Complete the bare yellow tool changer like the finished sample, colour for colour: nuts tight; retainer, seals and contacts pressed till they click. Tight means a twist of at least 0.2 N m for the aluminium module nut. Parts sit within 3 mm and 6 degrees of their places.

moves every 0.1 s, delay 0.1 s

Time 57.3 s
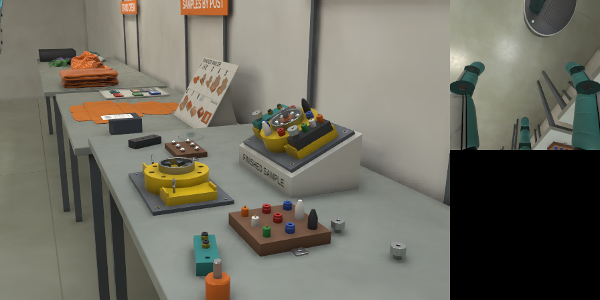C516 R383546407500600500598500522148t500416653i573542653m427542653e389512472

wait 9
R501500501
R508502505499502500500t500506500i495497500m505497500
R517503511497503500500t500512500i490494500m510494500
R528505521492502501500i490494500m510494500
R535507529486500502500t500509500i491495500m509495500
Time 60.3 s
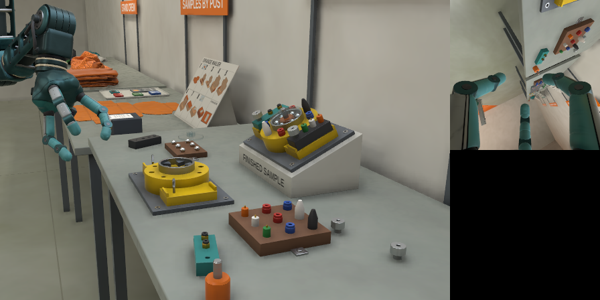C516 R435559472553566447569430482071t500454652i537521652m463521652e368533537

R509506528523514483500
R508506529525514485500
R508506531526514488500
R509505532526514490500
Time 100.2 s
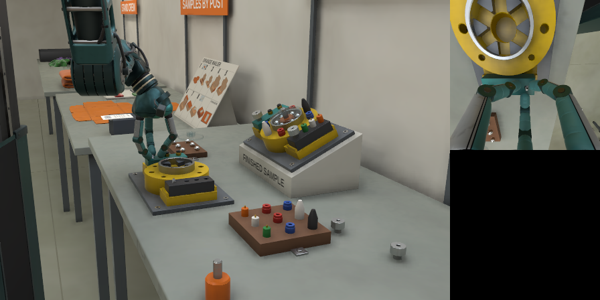C516 R456586543500600500401500516017t500483652i515509652m486508652e442529480

hold
Rm499501500
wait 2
R500491500
R503483497t500496500i503502500m496502500
R515480487500501500500t500491500i508504500m492505500
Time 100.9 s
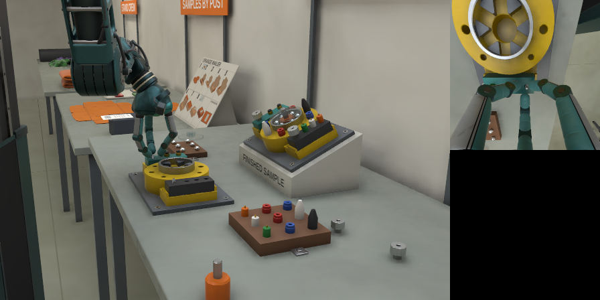C516 R457584543500600500401500516018t500483653i515509652m485509652e442529480

R529482474499502500500t500488500i510506500m490506500
R538487465500503500500
R542494461500503500500
R544499460499503500500
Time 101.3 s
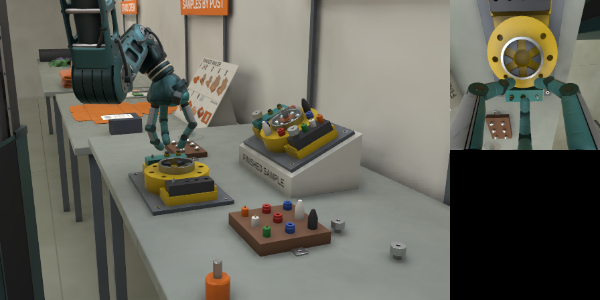C516 R470577531500600500402500519040t500471653i524514652m475514652e445532472

R544501461499503500500
R544502461500503499500
R544502460500503499500
R544501460
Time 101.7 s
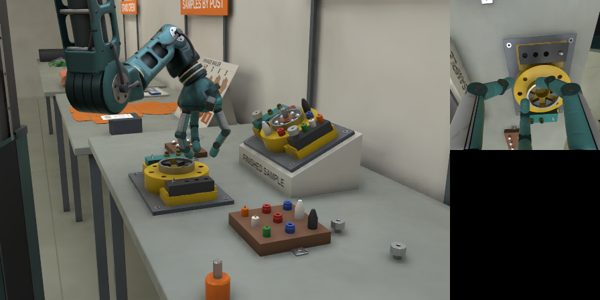C516 R489577514499600500403499523042t500470653i526515652m474515652e446534460

R544501460499502499500
R544501460499503499500
R544501461500503499500
R545501462500503499500
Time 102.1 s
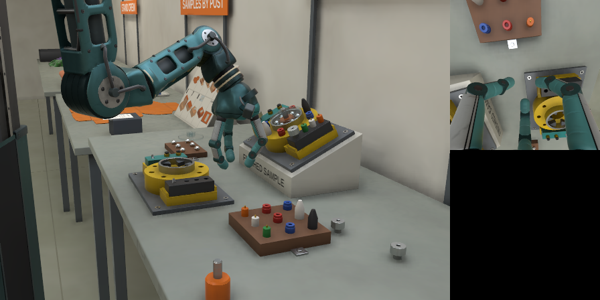C516 R508578496499600500404499527042t500470653i526515652m474515652e446534455

R545502462499503499500
R545502461499503499500
R545501461500503499500
R546501461500503499500
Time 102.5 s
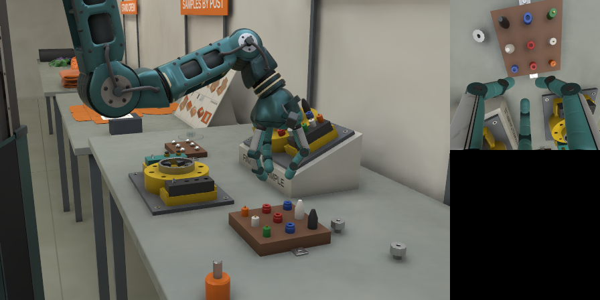C516 R527578479499600500405499531042t500470653i526515652m474515652e452534456

R546501461499503499500
R545501461499503499500
R545501460
R545502460500502499500
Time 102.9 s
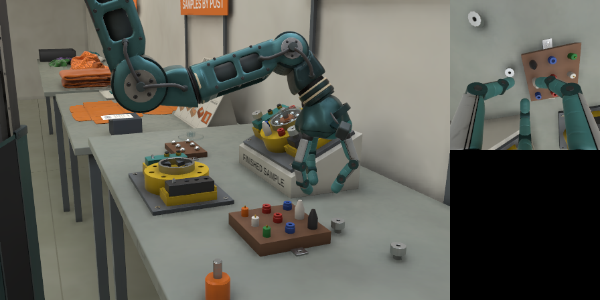C516 R546579462499600500407499535042t500470653i526515652m474515652e464532456

R544502461500503499500
R543503463499503499500
R540506466499503499500
R531511474
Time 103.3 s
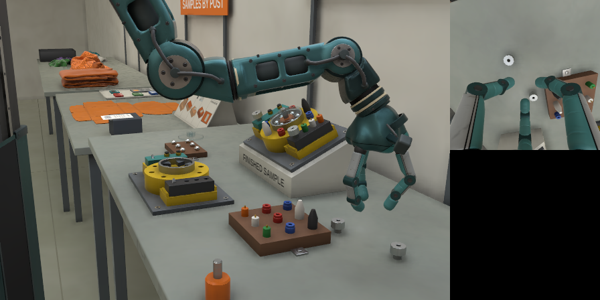C516 R565580445499600500408499539042t500470653i526515652m474515652e481526452

R523515481500501499500
R513516490
R505513497
R501508501
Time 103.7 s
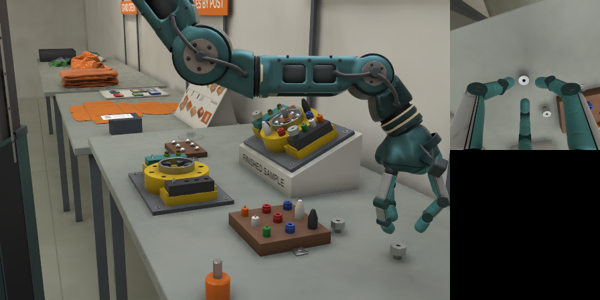C516 R573587438499600500409499540043t500470653i526515652m474515652e492519449

hold
hold
hold
hold
R500511502
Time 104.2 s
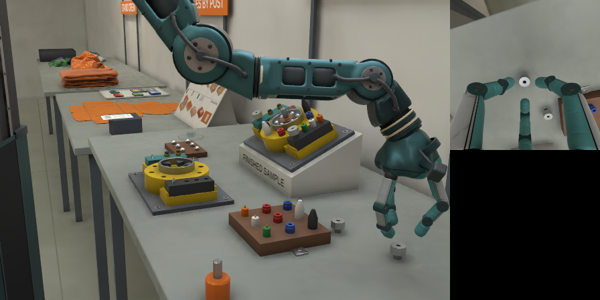C516 R573588438500600500409500540043t500470653i526515652m474515652e492519449

R501521503
R501522503
R501518502t500503500i498499500m502499500
R500511501t500505500i496498500m504498500
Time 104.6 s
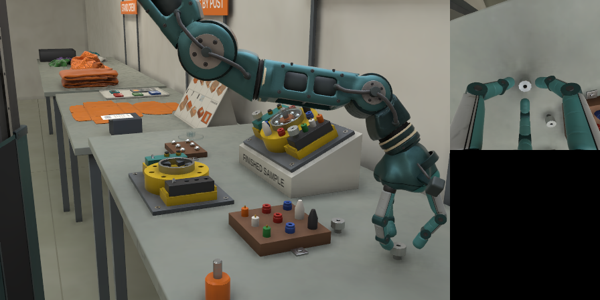C516 R573595439500600499409500540043t500470653i526515652m474515652e494517449

R500503499t500505500
Rt500505500i496498500m504498500
Rt500505500i496498500m504498500
Rt500505500i496498500m504498500
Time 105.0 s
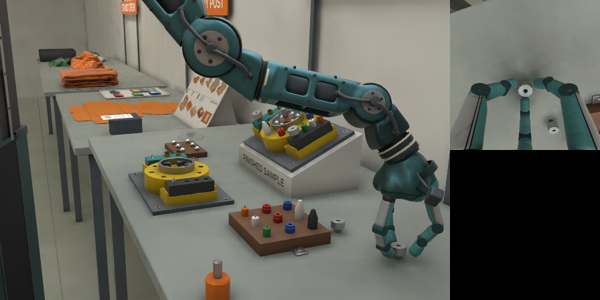C516 R573597439500600500409500540033t500476653i522513652m478513652e496516449

Rt500505500i496498500m504498500
Rt500505500i496498500m504498500
Rt500505500i496498500m504498500
Rt500503500i496498500m504498500
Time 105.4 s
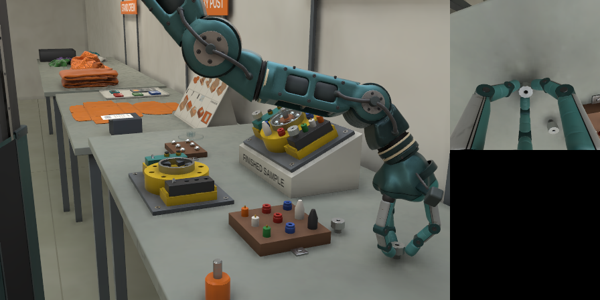C516 R573597439500600500409500540023t500481653i518510652m482510652e495516449

Rt500505498i493496497m507496497
R500501500t500511494i486492492m514492492
Rt500515491i481489488m519489488
hold
R500498500t500514493i483490490
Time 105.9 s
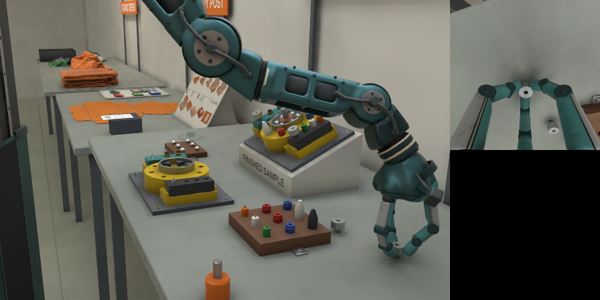C516 R573598439500600500409500540019t500484652i516509652m484510652e496516449

R499490501t500513494
R497480502500499500500
R489470510500496500500
R479466519500492500500
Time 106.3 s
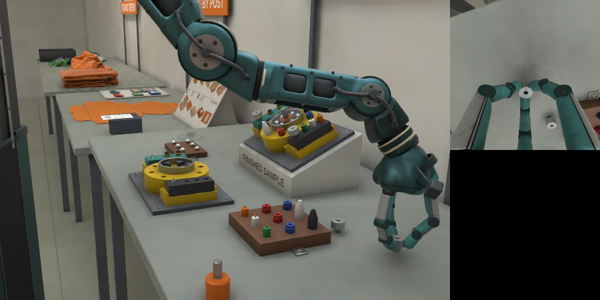C516 R573593439500600499408500540018t500484652i516509652m484509652e493518449

R468472528500491500500
R461482535500491501500
R457490539500490501500
R457495539501489501500
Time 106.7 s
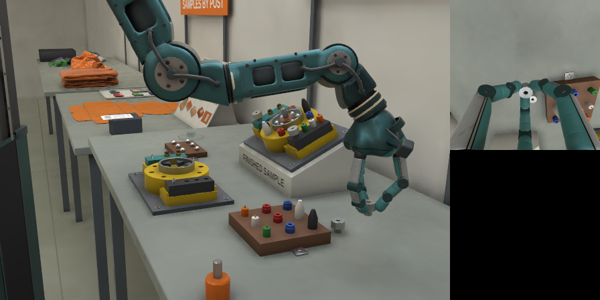C516 R560581450501600499404501529018t500484652i516509652m484509652e477527453

R456496539501488501500
R457496538500488501500
R457496537500487501500
R457497537501486501500
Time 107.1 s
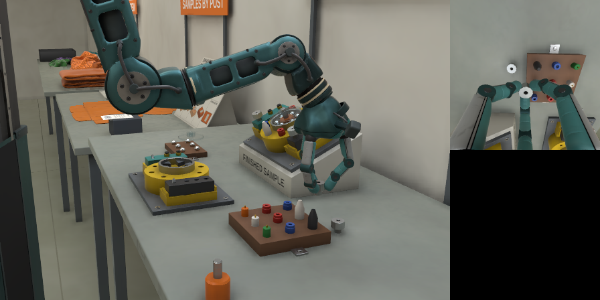C516 R542579467501600499401501512018t500484652i516509652m484509652e460533455

R457497538501485501500
R458497538500484501500
R459497537500483501500
R458498537501483501500
